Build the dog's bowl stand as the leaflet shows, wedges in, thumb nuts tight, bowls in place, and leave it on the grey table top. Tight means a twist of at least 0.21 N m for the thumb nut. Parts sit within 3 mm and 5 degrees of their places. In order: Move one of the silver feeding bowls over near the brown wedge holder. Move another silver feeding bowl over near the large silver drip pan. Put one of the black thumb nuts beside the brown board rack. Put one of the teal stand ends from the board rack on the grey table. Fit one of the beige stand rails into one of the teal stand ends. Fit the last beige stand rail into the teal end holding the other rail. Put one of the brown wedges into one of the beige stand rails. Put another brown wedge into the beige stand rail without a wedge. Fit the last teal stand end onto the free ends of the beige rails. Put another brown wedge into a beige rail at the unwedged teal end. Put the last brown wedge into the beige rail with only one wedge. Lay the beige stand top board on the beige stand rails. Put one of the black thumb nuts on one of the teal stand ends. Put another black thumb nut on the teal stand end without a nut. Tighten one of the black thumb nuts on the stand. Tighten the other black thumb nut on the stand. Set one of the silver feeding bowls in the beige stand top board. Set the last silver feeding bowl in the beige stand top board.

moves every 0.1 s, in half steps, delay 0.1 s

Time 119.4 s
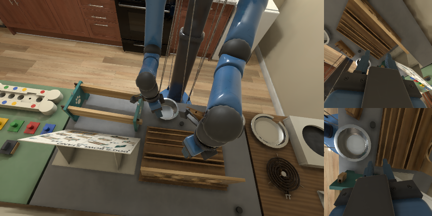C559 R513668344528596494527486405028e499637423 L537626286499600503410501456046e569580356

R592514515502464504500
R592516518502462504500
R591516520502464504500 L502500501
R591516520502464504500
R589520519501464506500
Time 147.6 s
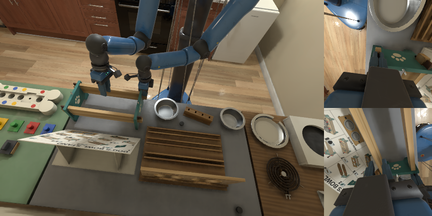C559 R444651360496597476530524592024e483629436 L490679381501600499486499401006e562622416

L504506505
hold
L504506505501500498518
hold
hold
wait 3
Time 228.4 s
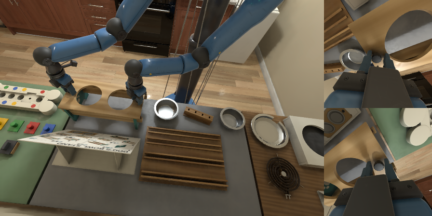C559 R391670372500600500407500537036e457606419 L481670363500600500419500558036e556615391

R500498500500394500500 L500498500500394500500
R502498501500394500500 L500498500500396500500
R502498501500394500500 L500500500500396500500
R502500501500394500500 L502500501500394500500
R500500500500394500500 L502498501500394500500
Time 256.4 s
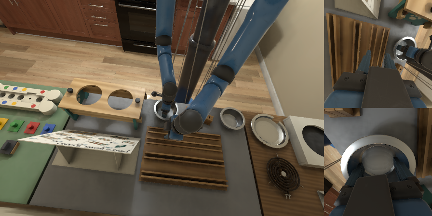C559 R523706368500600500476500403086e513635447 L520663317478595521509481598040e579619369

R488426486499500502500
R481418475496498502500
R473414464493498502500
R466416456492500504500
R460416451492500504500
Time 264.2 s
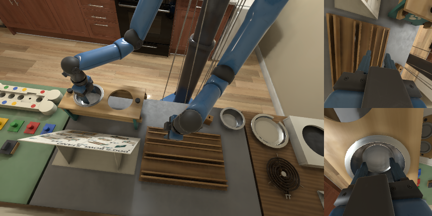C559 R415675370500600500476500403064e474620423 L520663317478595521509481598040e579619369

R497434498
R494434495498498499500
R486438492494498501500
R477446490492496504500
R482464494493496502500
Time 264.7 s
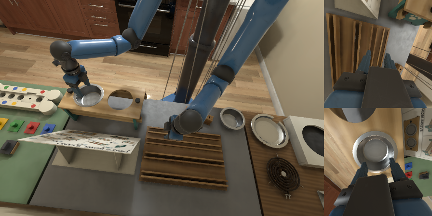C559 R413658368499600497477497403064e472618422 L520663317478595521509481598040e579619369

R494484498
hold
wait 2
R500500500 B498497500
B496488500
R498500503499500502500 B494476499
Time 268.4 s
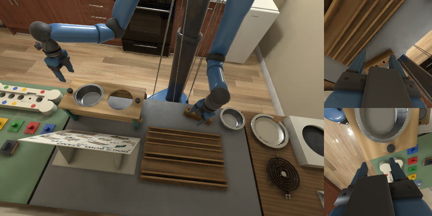C559 R389655387498600494478494403064e449617440 L563677344484598506451486586067e586635417

L605516515500472490500
L607514519500472490500
L607514522499472492500
L605514521497472490500
L604518522499472489500
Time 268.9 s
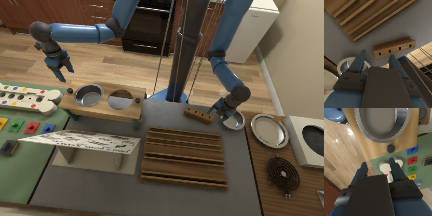C559 R389655387498600495478494403064e449617440 L592681349490599502429491570067e589636426

L604524522500474490500
L603530521499474492500
L600532521499474492500
L583530521501478493500
L559526515501484493500
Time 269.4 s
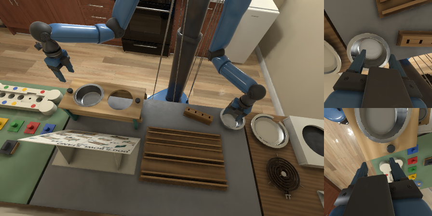C559 R389655387498600495478494403064e449617440 L620688355497600499413498549067e589636428

L532516507
hold
hold
L500498500500500500500
hold
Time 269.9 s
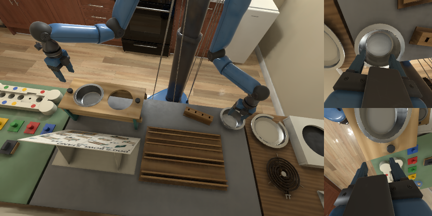C559 R389655387498600495478494403064e449617440 L628691357500600500410500543067e589636427

L500504500
L497520498
L495540496
L495552496
L496558495
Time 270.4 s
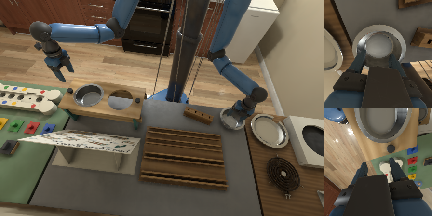C559 R389655387498600495478494403064e449617440 L627696357500600500409500543067e589636427

L498552499
L500538503500500500526
L500520503
hold
L500500500
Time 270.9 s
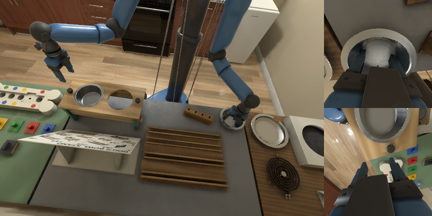C559 R389655387498600495478494403064e449617440 L627708357500600500409500543070e590636426

hold
hold
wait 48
L497498500
hold
hold
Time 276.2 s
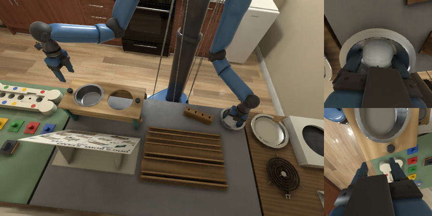C559 R389655387498600495478494403064e449617440 L627708357500600500409500543085e590636426

hold
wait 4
L497474498
L490448497
L465436493500504500500
L439436491500508503500
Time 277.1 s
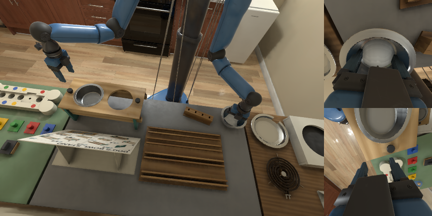C559 R389655386498600495478494403064e449617440 L625701356500600500410500543085e589636427

L419442490500510503500
L406448491499510504500
L401452491501510506500
L401454494501510506500
L401460494499512504500
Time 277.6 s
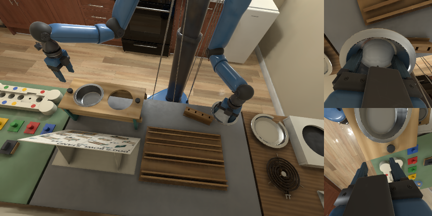C559 R389655387498600495478494403064e449617440 L603687354497600500414498550085e588636431

L400468499499512504500
L397470499498512506500
L397470496496512505500
L398470497496512505500
L396472500496510505500
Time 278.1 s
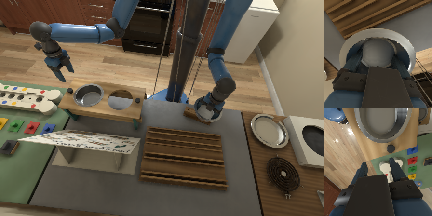C559 R389655387498600495478494403064e449617440 L573676353494600498421497561085e589636431

L396472503496512505500
L397472506496512505500
L398474505496512505500
L398476502496512505500
L393476501496510505500
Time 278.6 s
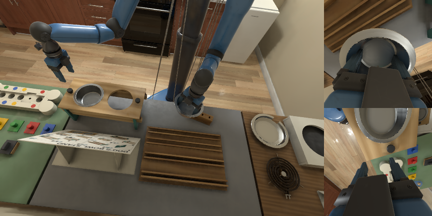C559 R389655387498600495478494403064e449617440 L545669354491599495428497569085e586636425

L392476502496510505500
L392476505498512503500
L394478506499512502500
L392474505497512500500
L394472504497510500500
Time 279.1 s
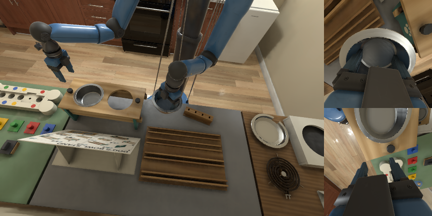C559 R389655387498600495478494403064e449617440 L516663355489599494436498576085e575634414

L394474506500510500500
L396476510501512498500
L398478515500512497500
L399484516501512496500
L398492517502514494500
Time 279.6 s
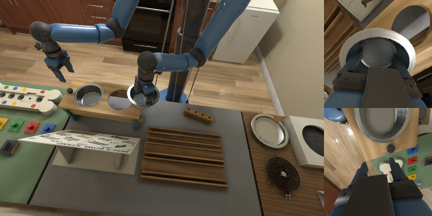C559 R389655386498600495478494403064e449617440 L487657358491599494444500583085e556626405

L400502519503514492500
L406520521503514492500
L416536521505514494500
L438544518504510495500
L461540511502508497500
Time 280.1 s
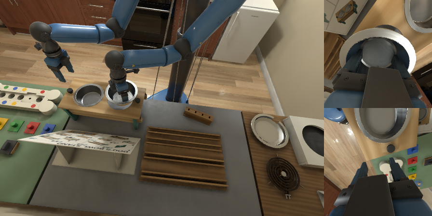C559 R389655387498600495478494403064e449617440 L463661363498600498454500589085e534612400

L482524507
hold
hold
hold
hold
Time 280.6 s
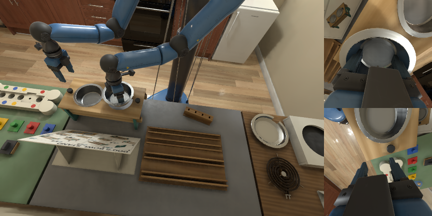C559 R389655387498600495478494403064e449617440 L458667364499600500458500591085e530608400

hold
hold
L502512501
L503524502
L502534504
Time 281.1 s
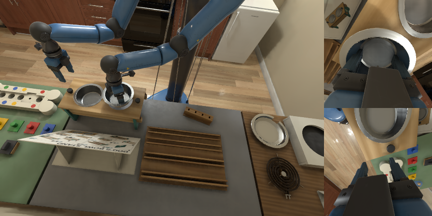C559 R389655387498600495478494403064e449617440 L458669364500600500458500591085e530608400

L499538502
L497540500
L498540499
L500532500
L502522501
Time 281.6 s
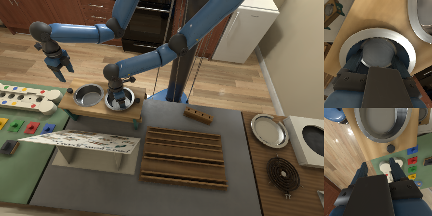C559 R389655387498600495478494403064e449617440 L458680365500600500458500591085e528607399

L502512501
L502502501
hold
hold
hold
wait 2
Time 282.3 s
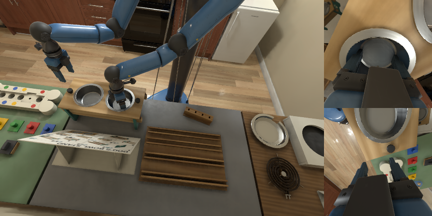C559 R389655387498600495478494403064e449617440 L458682365499600500458500591085e528606399

hold
hold
L500498500500500500490
L500498500500500500490
L500498500500500500490
L502500501500500500486
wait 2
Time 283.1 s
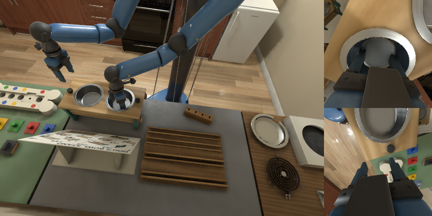C559 R389655387498600495478494403064e449617440 L458682365499600500458500591064e528606399

L500488500
L500466497
L500450497
L501444498
L502446501
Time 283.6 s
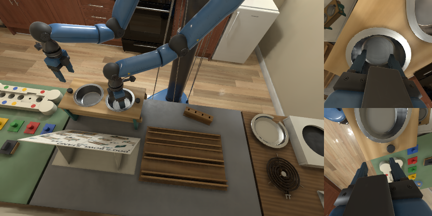C559 R389655387498600495478494403064e449617440 L458676364499600500458500591064e529608400

L500452500
L500464500
L500482500
hold
hold
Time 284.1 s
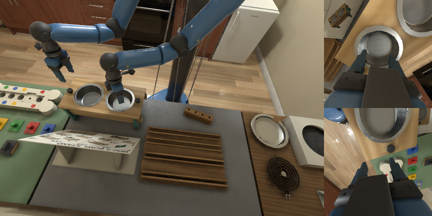C559 R389655387498600495478494403064e449617440 L458665364499600500458500591064e530608400

L504476508
L505452516
L507444521
L508446522
L507450518
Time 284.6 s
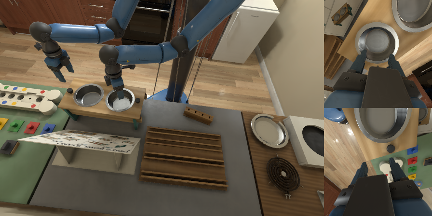C559 R389655387498600495478494403064e449617440 L459657367499600499458500591064e531610401

L505458514
L504474508
hold
hold
hold
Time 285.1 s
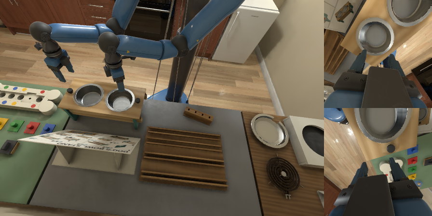C559 R389655387498600495478494403064e449617440 L460648370499600499458500591064e530610402

hold
hold
hold
hold
hold
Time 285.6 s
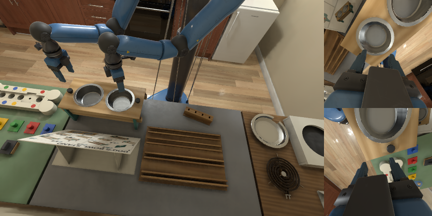C559 R389655387498600495478494403064e449617440 L460648370499600500458500591064e530610402

hold
